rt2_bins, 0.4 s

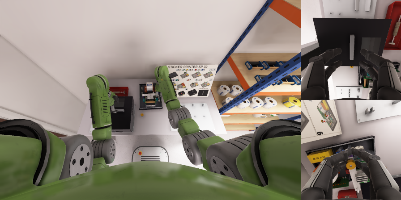R 573 -73 107, -1 -1 -100, -99 13 0, 0, tips 18 -2 145, 18 6 146, -18 16 146, -18 -17 145. L 409 253 197, 0 0 -100, 100 0 0, 46, tips 18 31 147, 18 -31 147, -18 -31 146, -18 31 147. Base. Head 0 60. Camera 101 1 827, 50 0 -87, 0 -100 0

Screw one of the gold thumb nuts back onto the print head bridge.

0 126 128 128 127 128 106 255 128 128 128 128 128 128 128 128 128 128 128 128 128 128 128 128 128 128 161 128 128 128 128 128 128 128 128 128 128 128 128 128 128 128 128 128
